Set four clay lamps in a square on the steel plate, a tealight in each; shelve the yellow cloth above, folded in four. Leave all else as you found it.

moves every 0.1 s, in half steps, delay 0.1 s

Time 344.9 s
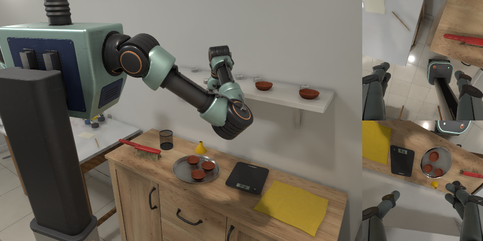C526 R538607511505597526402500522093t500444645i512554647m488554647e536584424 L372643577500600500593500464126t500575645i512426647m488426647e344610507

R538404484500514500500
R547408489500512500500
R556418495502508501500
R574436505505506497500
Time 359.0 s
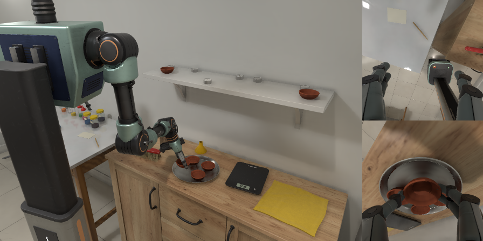C526 R498694530532594509473500596062t500458645i512536647m488538647e453619453 L349643598500600500594500466126t500575645i512426647m488426647e322610528

hold
R500508500500502500500
R501518502500504500500
R499524504500506500500
R498526501
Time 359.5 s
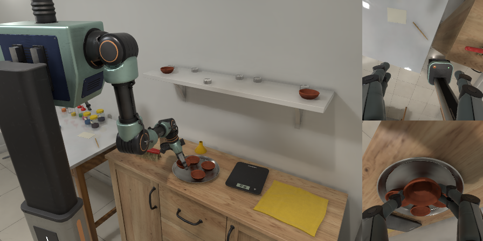C526 R498696531533594509475500597062t500458645i512536647m488538647e454619454 L349643598500600500594500466126t500575645i512426647m488426647e322610528

R498524499
R501522498
R500518500
R498516499
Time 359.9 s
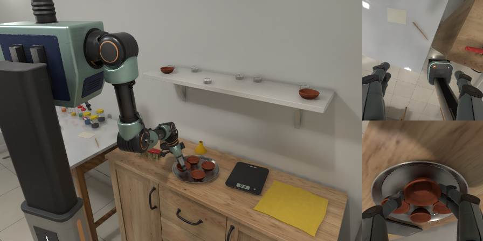C526 R498702531533594508476500597062t500458645i512536647m488538647e454619456 L349643598500600500594500466126t500575645i512426647m488426647e322610528

R498512499
R501508498
R501502498
hold
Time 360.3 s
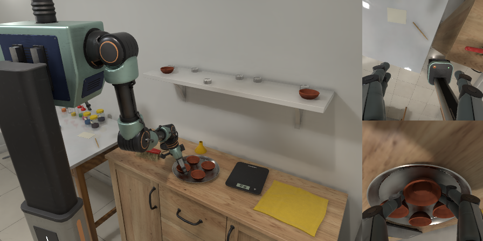C526 R498704531533594508476500597061t500458645i512536647m488538647e454619458 L349643598500600500594500466126t500575645i512426647m488426647e322610528

hold
Rt500505500i500496499m500496500
Rt500499500i500499500m500499500
Rt500498500i500502500m500502500
Rt500497500i500503500m500503500
Rt500497500i500504500m500504500
Rt500493500i500511500m500509500
Rt500490500i500514500m500513500
Rt500493500i500512500
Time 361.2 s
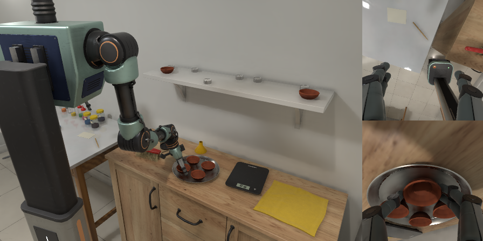C526 R498704531533594508476500597071t500453646i512541647m488542647e454619458 L349643598500600500594500466126t500575645i512426647m488426647e322610528

Rt500496500
hold
hold
hold
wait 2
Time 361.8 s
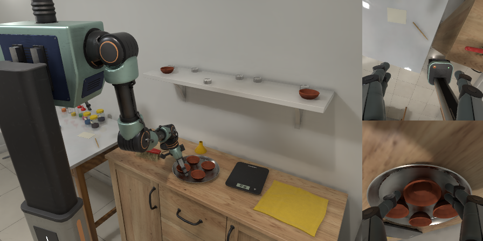C526 R498704531533594508476500597089t500446646i512552647m488553647e454619458 L349643598500600500594500466126t500575645i512426647m488426647e322610528

R499496498
R501494498
hold
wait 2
R499484498
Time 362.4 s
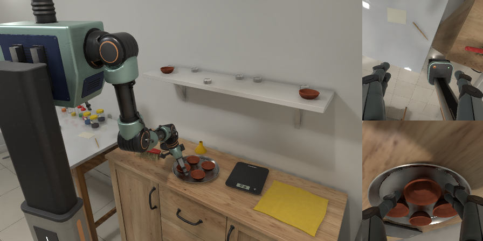C526 R498704531533594508476500597089t500446646i512552647m488553647e454619457 L349643598500600500594500466126t500575645i512426647m488426647e322610528

R499468498
R501450496
R503436497
R509420496499496502500
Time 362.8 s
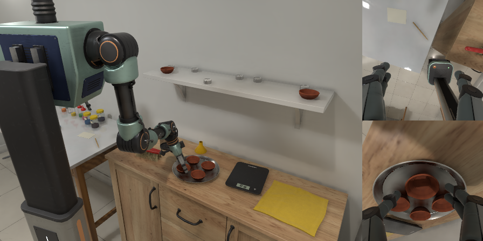C526 R498698531533594508476500597089t500446646i512552647m488553647e454619455 L349643598500600500594500466126t500575645i512426647m488426647e322610528

R514410496499490504500
R519400493498484506500
R519398491498484508500
R521396492498482508500
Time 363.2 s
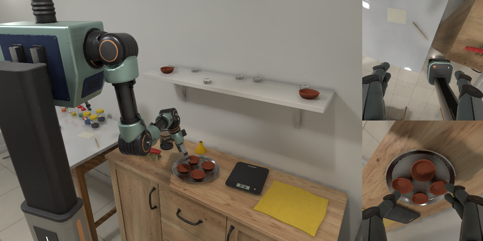C526 R500680531530595510470499595089t500446646i512552647m488553647e458619450 L348643598500600500594500466126t500575645i512426647m488426647e322610528

R523396494498482506500
R523392494496480505500
R521390492496480505500
R522390490497480503500
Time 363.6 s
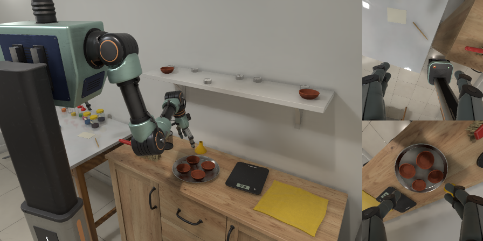C526 R505659530524596512458499591089t500446646i512552647m488553647e471616447 L349643598500600500594500466126t500575645i512426647m488426647e322610528

R522392490499480504500
R521390492499478504500
R519394491498478501500
R519396491498480501500
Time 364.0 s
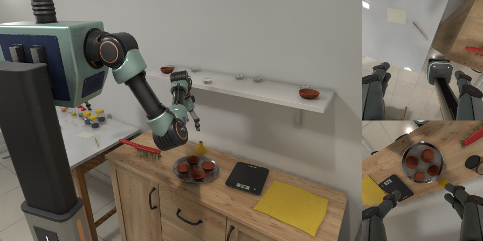C526 R509636528520597514445499583089t500446646i512552647m488553647e491608446 L349643598500600500594500466126t500575645i512426647m488426647e322610528

R521396492499480502500
R523394494499480502500
R522394496500482500500
R521388498500482500500
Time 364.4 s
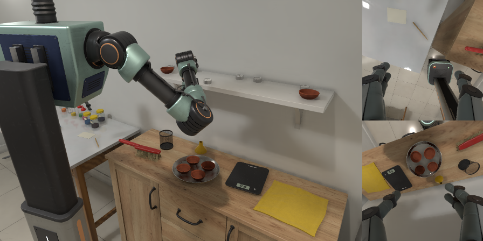C526 R513616527517597516433499574089t500446646i512552647m488553647e511591445 L349643598500600500594500466126t500575645i512426647m488426647e322610528

R523388500502482499500
R530392505505482497500
R541402508505482497500
R555414518507482496500
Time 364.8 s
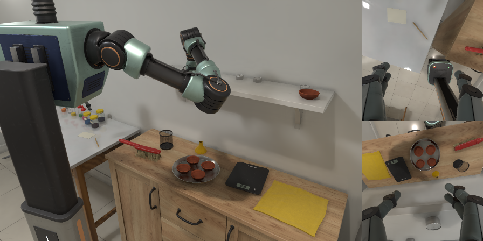C526 R518593528517597520424500565089t500446646i512552647m488553647e523572446 L349643598500600500594501466126t500575645i512426647m488426647e322610528

R569428529508482494500
R578454540510482493500
R584474548510484493500
R586490554510486493500
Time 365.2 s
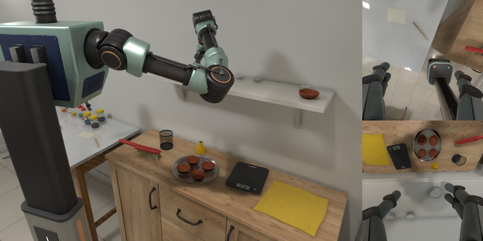C526 R532579533516595527417499555089t500446646i512552647m488553647e525567452 L349643598500600500594501466126t500575645i512426647m488426647e322610528

R584500556508488494500
R581508557506490495500
R577514558501494496500
R567516557496496499500
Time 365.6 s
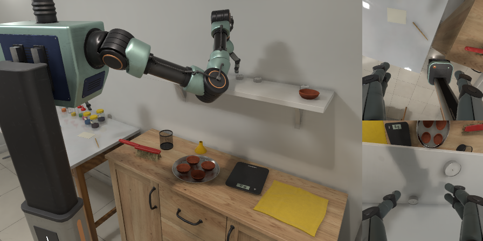C526 R550578545516593534412498547089t500446646i512552647m488553647e522573465 L349643598500600500594501466126t500575645i512426647m488426647e322610528

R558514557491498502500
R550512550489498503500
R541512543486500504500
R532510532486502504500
